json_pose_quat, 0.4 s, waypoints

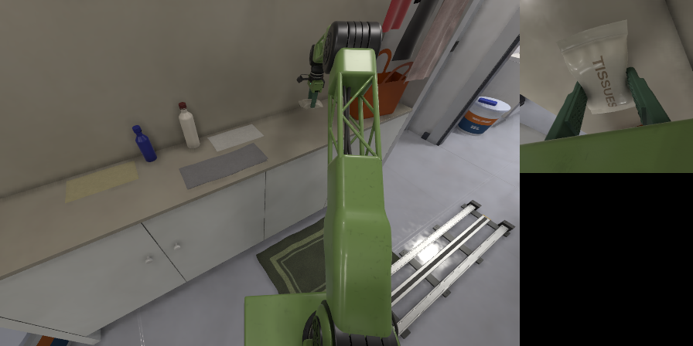R 1074 -145 92, 1 0 -100, 100 3 1, 55. Base. Camera 21 190 647, 70 -4 -72, -5 -100 0
{"arm": {"position": [1.074, -0.145, 0.092], "rotation": [0.002, 0.698, 0.716, 0.003], "gripper": 0.055}, "base": [0.000, 0.000, 0.000]}

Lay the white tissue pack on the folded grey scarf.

{"arm": {"position": [1.000, -0.055, 0.093], "rotation": [-0.001, 0.663, 0.749, 0.005], "gripper": 0.054}}
